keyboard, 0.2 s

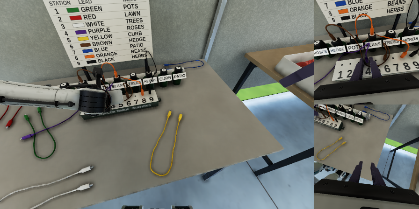R 368 223 278, -15 94 31, 90 0 43, 32. L -209 426 399, -17 70 70, 97 0 24, 23. Base. Head 0 50. Camera 491, 0 76 64, 100 0 0

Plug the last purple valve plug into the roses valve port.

L> r4 s3
